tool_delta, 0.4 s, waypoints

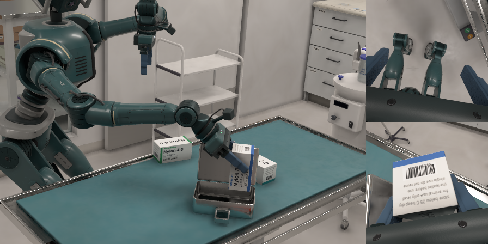R 202 678 1400, 78 62 -10, -13 1 -99, 59. L -102 577 1938, 0 100 0, -9 0 -100, 110. Camera 822, 2 37 93, 100 -5 0

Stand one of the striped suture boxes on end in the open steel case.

R491502505500499500497 L500500500
